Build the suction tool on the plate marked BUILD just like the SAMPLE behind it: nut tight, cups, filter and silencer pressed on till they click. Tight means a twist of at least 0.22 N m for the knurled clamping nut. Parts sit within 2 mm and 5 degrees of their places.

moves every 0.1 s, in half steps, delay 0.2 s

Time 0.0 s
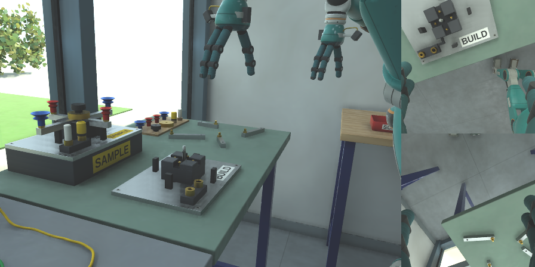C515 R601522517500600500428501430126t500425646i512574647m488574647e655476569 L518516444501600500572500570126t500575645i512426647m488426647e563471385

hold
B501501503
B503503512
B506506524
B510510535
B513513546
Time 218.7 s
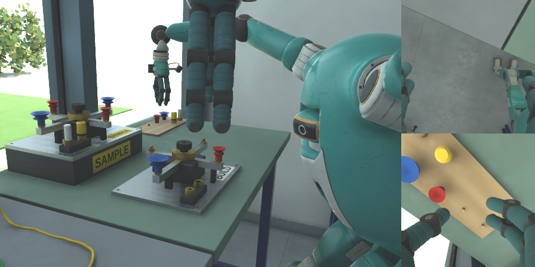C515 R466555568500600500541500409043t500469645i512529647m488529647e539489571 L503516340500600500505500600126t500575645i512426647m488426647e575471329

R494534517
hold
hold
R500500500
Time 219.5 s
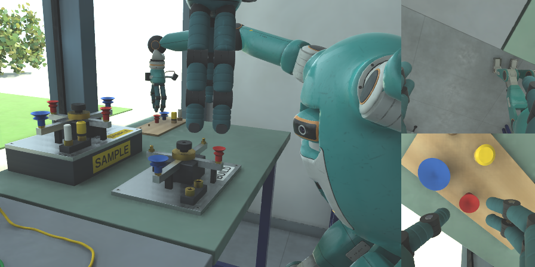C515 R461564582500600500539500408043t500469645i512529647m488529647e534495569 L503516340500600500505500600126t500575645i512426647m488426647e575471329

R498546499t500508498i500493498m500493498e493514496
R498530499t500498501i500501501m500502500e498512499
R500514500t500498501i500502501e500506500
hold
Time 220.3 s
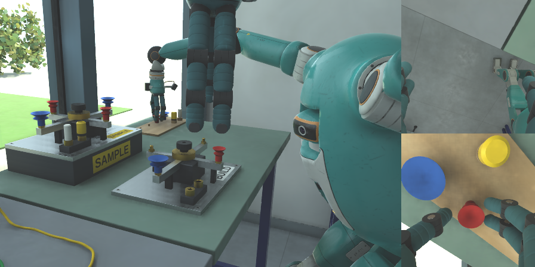C515 R460574582500600500539500408038t500472645i512527647m488527646e532499569 L503516340500600500505500600126t500575645i512426647m488426647e575471329

Rt500504500i500495500m500496500
Rt500504500i500495500m500496500
Rt500504500i500495500m500496500
Rt500504500i500495500m500496500
Rt500504500i500495500m500496500
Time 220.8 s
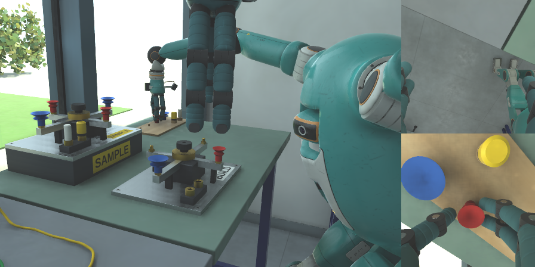C515 R460574582500600500539500408026t500478645i512520647m488521646e532499569 L503516340500600500505500600126t500575645i512426647m488426647e575471329

Rt500504500i500495500m500496500
Rt500499500i500499500m500496500
Rt500506498i500495498m500496499
Rt500518492i500485494m500487495
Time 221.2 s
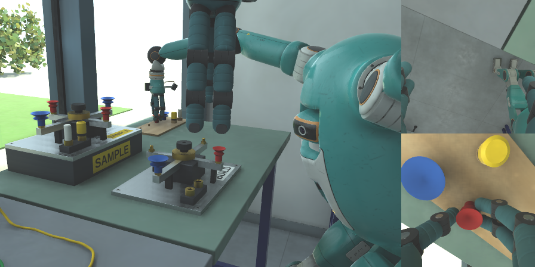C515 R460574582500600500539500408018t500481645i512516647m488518646e532499569 L503516340500600500505500600126t500575645i512426647m488426647e575471329

Rt500528485i500478489m500480490
Rt500521489i500482492m500483492
R500494500t500520491i500482492m500482493
R500484500
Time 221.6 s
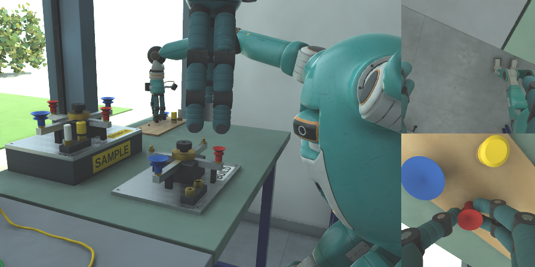C515 R460574582500600500539500408013t500485644i512514646m488516646e532499569 L503516340500600500505500600126t500575645i512426647m488426647e575471329

R500472500t500518492
R502462501
R500466500
R500484500
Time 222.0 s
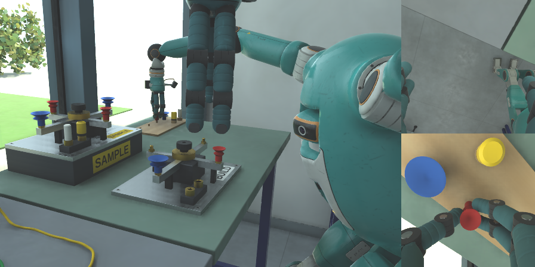C515 R461571582500600500539500408009t500487643i512513646m488513645e533498569 L503516340500600500505500600126t500575645i512426647m488426647e575471329

hold
hold
R502486483
R503472463499500502500
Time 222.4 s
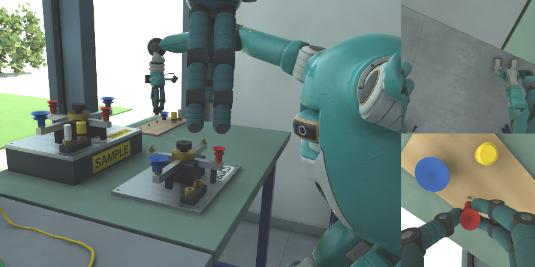C515 R461567582500600500539500408008t500487643i512512646m488512645e533496569 L503516340500600500505500600126t500575645i512426647m488426647e575471329

R506468436
R509476417e513470500
R510482395498500499500e510468494
R511484386e502470487
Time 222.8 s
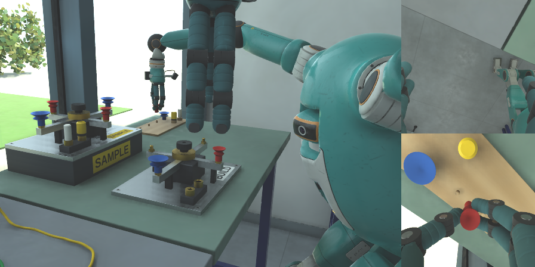C515 R461562574499600500539500408008t500487643i512512646m488512645e536493569 L503516340500600500505500600126t500575645i512426647m488426647e575471329

R512486378497500501500e497474485
R512486378i500483493m500487494e490476479
R511486380497500501500t500519491i500482492m500486494e484480474
R511486380496500500500t500518491m500487494e478482469
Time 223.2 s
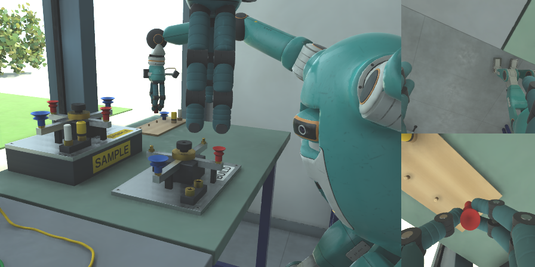C515 R463559550499600499539500408008t500487643i512512646m488511645e536486567 L503516340501600500505500600126t500575645i512426647m488426647e575471329

R511488380t500517492i500483493e476480463
R511486380497500501500i500483492m500488494e473480457
R512486378497500501500e471482452
R511488380e471484447
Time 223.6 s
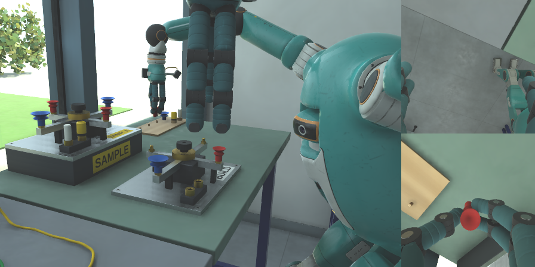C515 R466556525498600497539498408007t500487643i512512646m488511645e532482561 L503516340500600500505500600126t500575645i512426647m488426647e575471329

R511486380497500501500e472480441
R511486380e470484435
R511484380497500501500e473484430
R511488380497500501500e474486424
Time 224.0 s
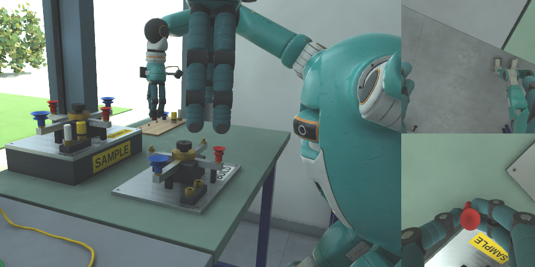C515 R468553499497600496539498408007t500487643i512512646m488510644e526478549 L503516340500600500505500600126t500575645i512426647m488426647e575471329

R511488380497500501500e475490420
R511488382497500501500m500490496e478494419
R511498394497500501500e481500423
R509508411e486504435
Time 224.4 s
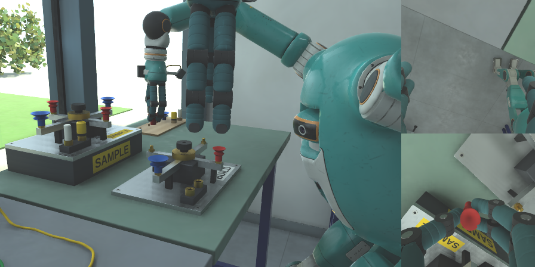C515 R471550473496600495539497408007t500487643i512512646m488510644e520475532 L503516340500600500505500600126t500575645i512426647m488426647e575471329

R506522440
R502532470
R500524491497500501500
R501510498
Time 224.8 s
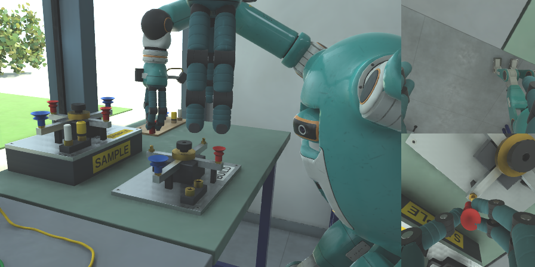C515 R473552454496600494539496408006t500488643i512512646m488510644e516476518 L503516340500600500505500600126t500575645i512426647m488426647e575471329

hold
R500500500
Ri500481491
R500504500
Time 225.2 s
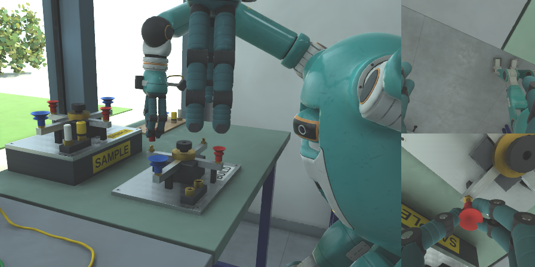C515 R473555452496600493539495408008t500487644i512513646m488511645e515477517 L503516340500600500505500600126t500575645i512426647m488426647e575471329

R500510500
R500512500
R500512500
R500512500
